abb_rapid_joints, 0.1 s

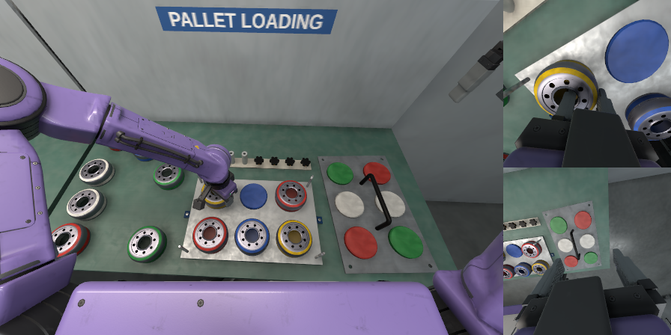R joints 152 0 -44 77 50 -100 -13, 476 -490 383, 0 0 -100, 0 -100 0, 94. L joints 121 20 40 120 -63 -52 55, 387 93 44, 0 0 -100, -64 -77 0, 40. Torso joints 805. Base. Head 0 57. Camera 121 0 647, 54 0 -84, 0 -100 0
T_ROB_R: MoveAbsJ [152.1,0.0,-44.4,76.8,49.9,-99.6,-12.7], vmax, fine, tool0;
T_ROB_R: g_MoveTo 94.0;
T_ROB_L: MoveAbsJ [121.3,19.6,40.3,119.5,-63.2,-52.1,54.9], vmax, fine, tool0;
T_ROB_L: g_MoveTo 39.5;
Set_torso [804.8];
Set_base [0.0,0.0,0.0];
Set_head [0.0,57.2];

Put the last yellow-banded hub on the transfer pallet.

T_ROB_R: MoveAbsJ [152.0,0.0,-44.4,76.8,49.9,-99.6,-12.8], vmax, fine, tool0;
T_ROB_L: MoveAbsJ [120.8,18.9,40.0,119.3,-64.1,-51.6,55.6], vmax, fine, tool0;
T_ROB_L: g_MoveTo 28.5;
